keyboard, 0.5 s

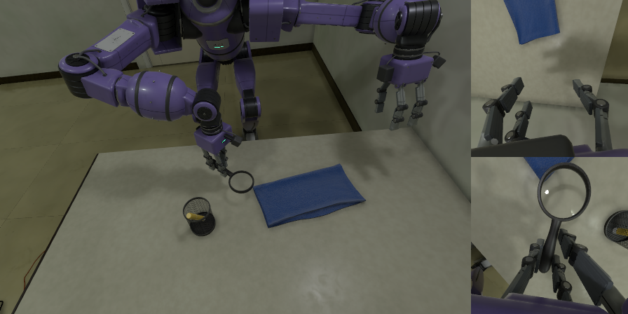R -119 614 545, -1 100 0, -63 0 -78, 23. L 404 477 571, 4 98 -17, -21 18 96, 90. Camera 702, -8 73 68, 99 11 0

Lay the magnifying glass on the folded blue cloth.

R> d93 f2 s31 q19 x22
